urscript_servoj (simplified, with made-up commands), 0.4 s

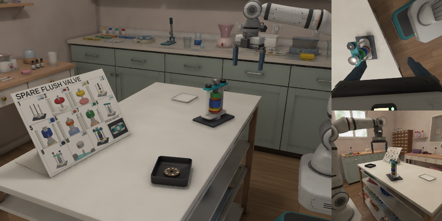R joints -4 -3 85 0 98 -63, 438 26 282, 0 0 -100, -92 40 0, 110. Torso joints 245. Base. Camera 261 1426 597, 34 -87 -35, -93 -36 0
servoj([-0.0698, -0.0505, 1.4840, -0.0039, 1.7070, -1.0933])
rq_move(0)
set_torso([0.245])
set_base([0.000, 0.000, 0.0000])

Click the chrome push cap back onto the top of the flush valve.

halt
